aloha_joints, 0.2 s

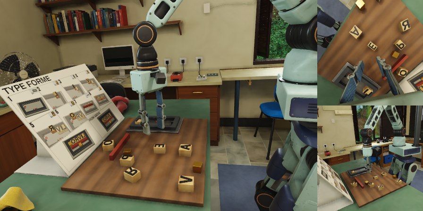R joints -28 36 1 101 -1 43 55, 472 243 963, 0 0 -100, 43 90 0, 47. Torso joints 431. Base. Camera 189 792 1241, 40 -85 -33, -91 -40 -9
[-0.489, 0.630, 0.016, 1.762, -0.012, 0.747, 0.951, 0.34, 0.431, 0.000, 0.000, 0.000]

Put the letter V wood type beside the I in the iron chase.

[-0.664, 0.606, -0.047, 1.812, 0.045, 0.723, 1.292, 0.34, 0.431, 0.000, 0.000, 0.000]
